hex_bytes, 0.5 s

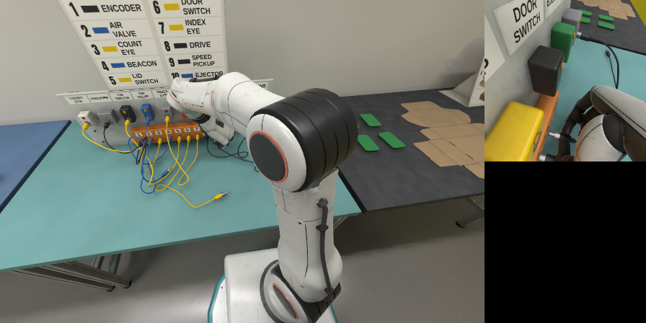R -114 525 592, -30 90 33, 95 30 5, 0, tips 25 50 154, 27 79 156, 9 64 89, -14 61 79, -31 60 72. Base. Head -8 49. Camera 1410, 0 75 66, 100 0 0

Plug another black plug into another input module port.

8237F180B800800800FF1800800800800800800800800800800800800800800800800800800800800
